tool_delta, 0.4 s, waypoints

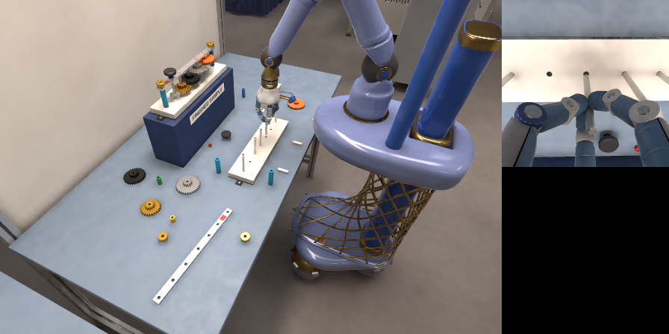R 60 713 957, -2 100 -1, -81 -2 -58, 2, tips 0 -6 146, 10 6 146, -8 4 146. Base. Camera 822, 0 71 70, 100 0 0

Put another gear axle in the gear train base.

R500499516497500500498t500509496i484494491m516495491 B500500500
